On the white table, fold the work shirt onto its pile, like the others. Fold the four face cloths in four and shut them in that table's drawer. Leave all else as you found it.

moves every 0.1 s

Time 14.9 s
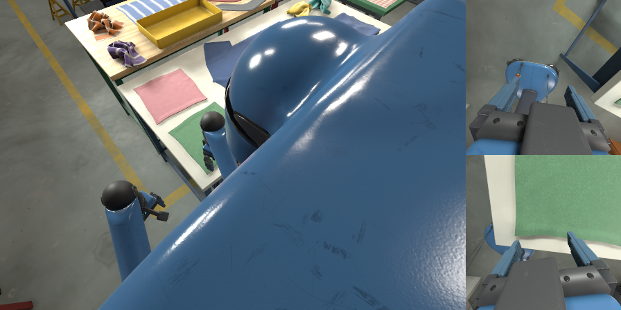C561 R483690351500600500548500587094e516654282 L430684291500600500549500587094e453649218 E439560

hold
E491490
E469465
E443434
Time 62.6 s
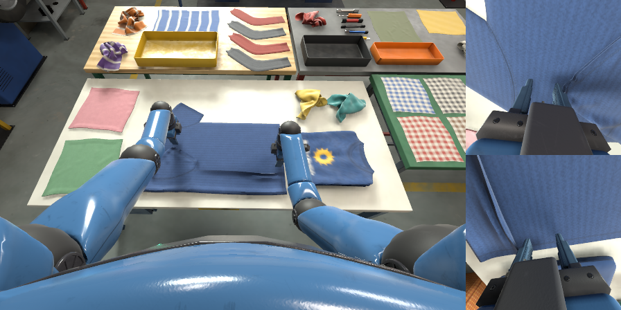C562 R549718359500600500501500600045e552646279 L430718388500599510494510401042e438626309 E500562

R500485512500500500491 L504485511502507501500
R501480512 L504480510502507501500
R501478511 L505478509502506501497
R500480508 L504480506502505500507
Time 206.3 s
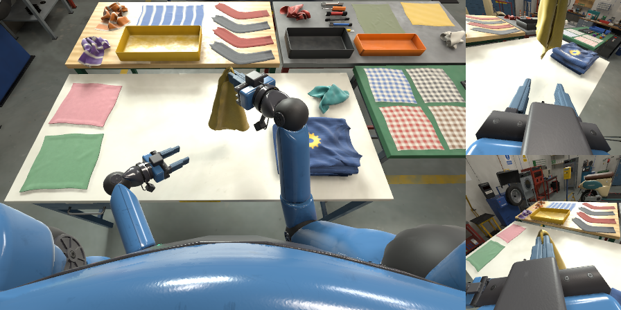C562 R497608370444524579582500558003e546650269 L453671341572531562565501424050e450653235 E500562

L501497505500502499503
L502495511501504498497
L502493517502507497500
L502491522502509496495
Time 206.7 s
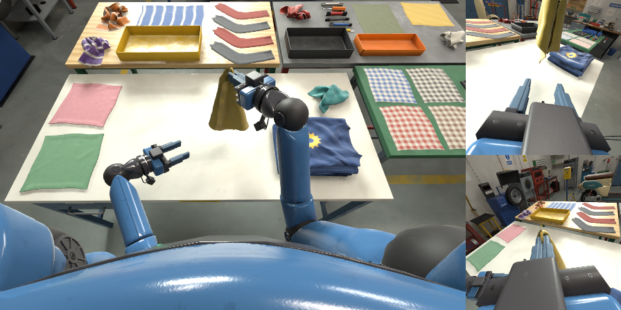C562 R497608370444524579582500558003e546650269 L454669347578527556559500419045e447653241 E500562

L502490524502510496505
L502490524502510496500
L502490523502509496500
L502489523502509496496
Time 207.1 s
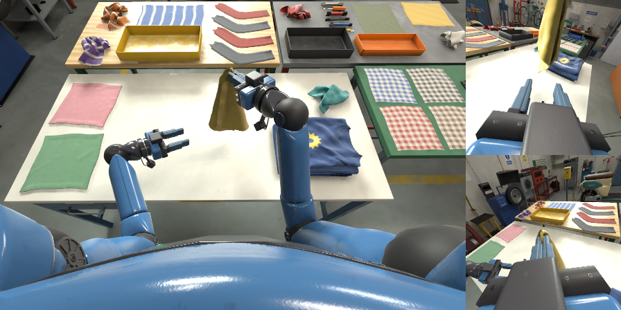C562 R497608370444524579582500558003e546650269 L455665358587520545546499411045e439652257 E500562

L502489523502510496500
L502490522502510496495
L502492518502507497505
L501494513501505498500
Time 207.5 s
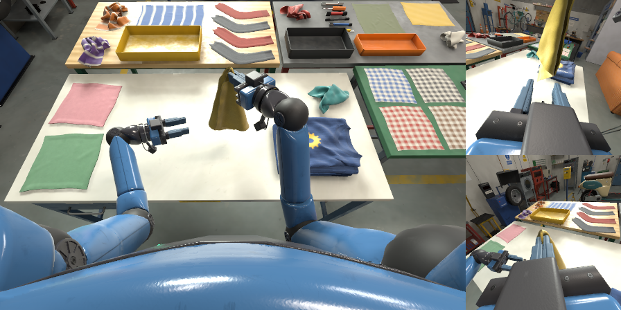C562 R497608370444524579582500558003e546650268 L456661366593514533534500406040e433648272 E500562

L500497506
hold
hold
hold
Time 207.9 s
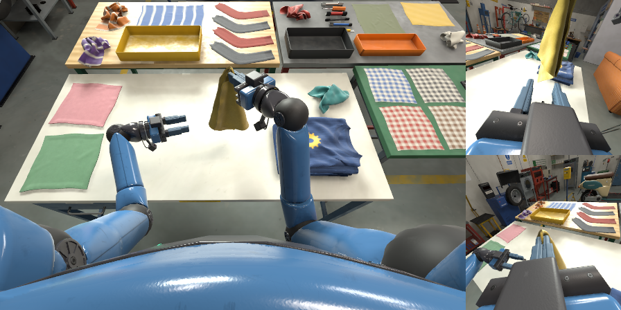C562 R497608370444524579581500558003e546650269 L456660368594514532532499405040e432647275 E500562

hold
hold
hold
hold
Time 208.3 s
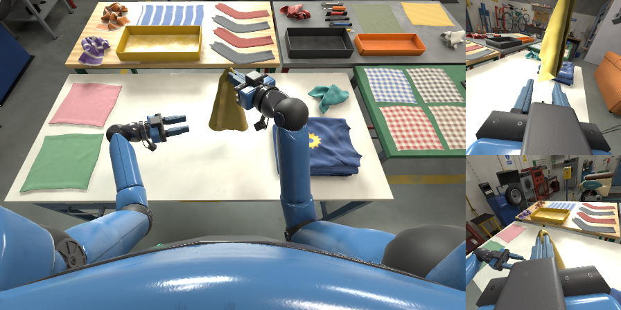C562 R497608370444524579581500558003e546650269 L456660367594514532532499405040e432647275 E500562

hold
hold
hold
R500499500501499497500 L500499499
R500500500503497495500 L500499498
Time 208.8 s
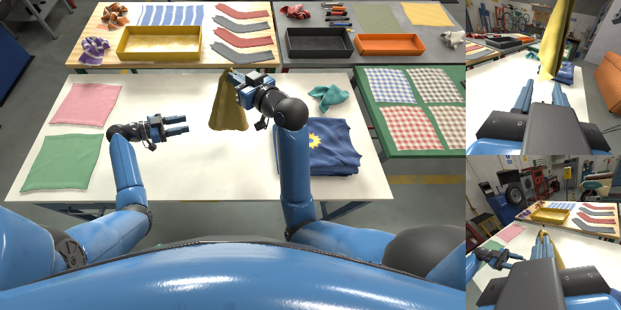C562 R497608370443524579581499559003e546650269 L456660367594514532532499405040e432647275 E500562

R501500500505496492500 L499500497
R501500500507495490500 L499500497501499500500
R500499500507495490500 L499500496
R500500499507495489500 L499500496500499500500
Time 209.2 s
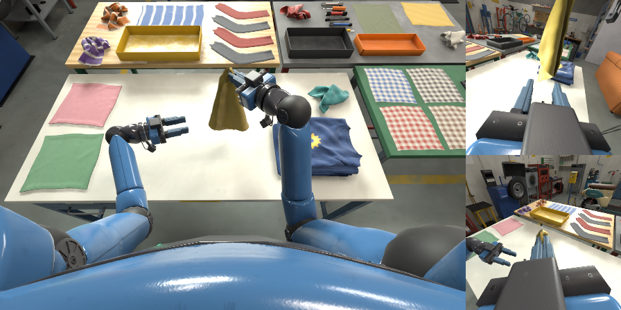C562 R497608370441525577575482563003e546650270 L456660366593514533533500406040e432648273 E500562

R500500499508495489500 L498499496
R500500500508494489500 L498499497500499500500
R500500500507494489500 L499500497500499500500
R500500500507495489500 L499500496500499500500
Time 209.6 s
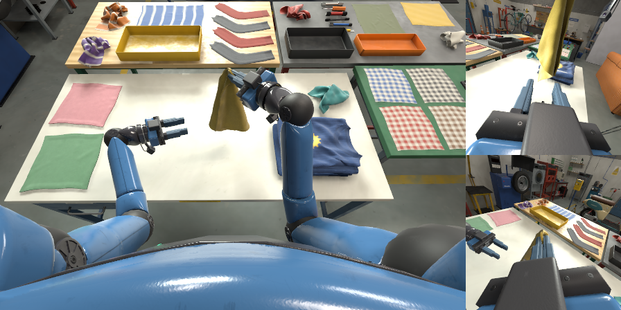C562 R497608370439526575565463566003e547649271 L455660365593514534535500406040e433648271 E500562

R500500500507495490500 L499500496500499500500
R500500500507494490500 L499500496500499500500
R500499500507494489500 L499500497
R500499500507495489500 L499499497500499500500
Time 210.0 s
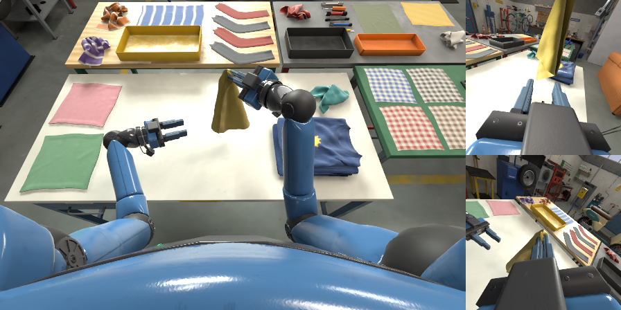C562 R497608371437528572552446566003e547649273 L454660363592514536536500407040e433649269 E500562

R500500499507495489500 L499499497
R500500499507494489500 L499500497500499500500
R500500500508494490500 L499500496
R500500500508495490500 L499500496500499500500
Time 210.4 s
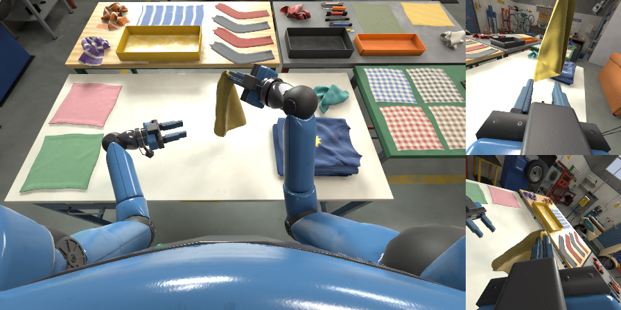C562 R497608370436530570536431563003e547648275 L454660362592514537537500407040e434650267 E500562

R500500500508494490500 L498500497
R500499500508494490500 L498500497500498500500
R500500500508494491500 L499500497
R500500499508493491500 L499500497500499500500
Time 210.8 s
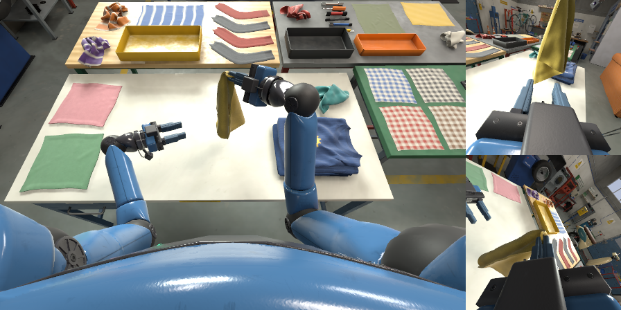C562 R497608370434531568519419556003e547648276 L453660360591514539540500408040e435650265 E500562

R500500499508493491500 L499499497501498500500
R500500500508494491500 L499500497
R500500500508494491500 L499500497500499500500
R500499500509493491500 L499501497499498500500
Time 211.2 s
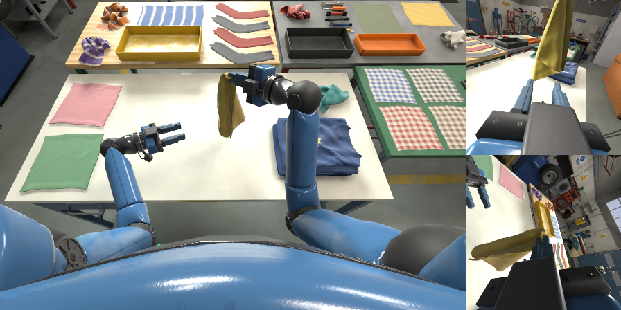C562 R497609370432533565502411546003e547647278 L453660359590514541542501409040e436651263 E500562

R500499500509493490500 L499501497
R500500500508494490500 L499500497500499500500
R500500499508494491500 L498500498501498500500
R500500499508493491500 L498501498
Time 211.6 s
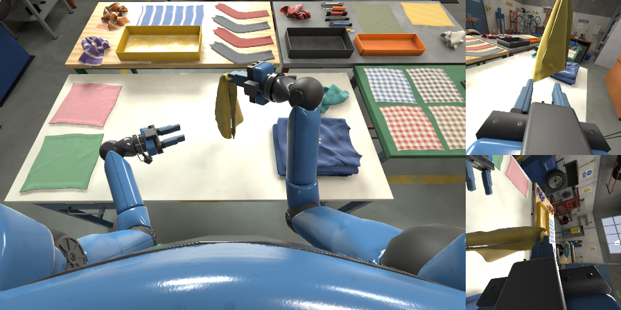C562 R497608370430534563487407535003e547646279 L452661358589514543544500410040e436651261 E500562

R500500500508493491500 L499501497500499500500
R500500500508494491500 L499500497500498500500
R500500500509494491500 L499500497
R500500499508494491500 L499501497500499500500
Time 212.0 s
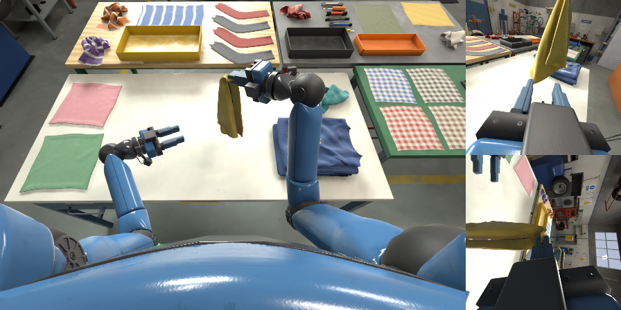C562 R497609370429536561471407521003e547646281 L452661357588514546546501411040e437652259 E500562

R500500499506495493500
R500500500505496495500 L499500499500499500500
R501500500503498497500
hold
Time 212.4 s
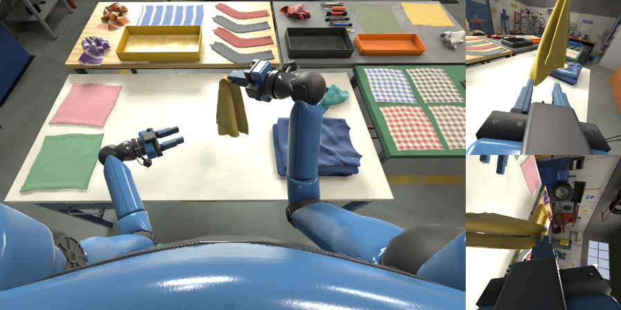C562 R497609370428538559460409510003e547645282 L451662356587514547547501412040e438652258 E500562

hold
hold
hold
hold
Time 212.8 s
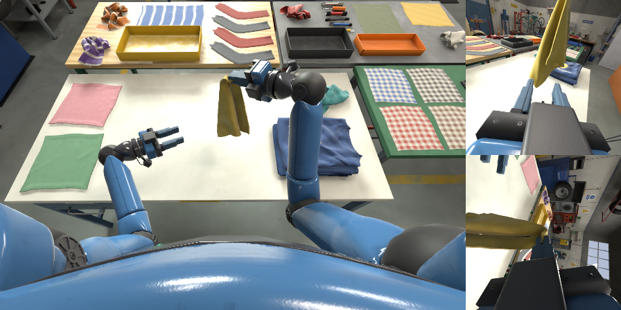C562 R497609370428538559460409510003e547645282 L451662356587514547547501412040e438652258 E500562

L501500499
hold
hold
hold
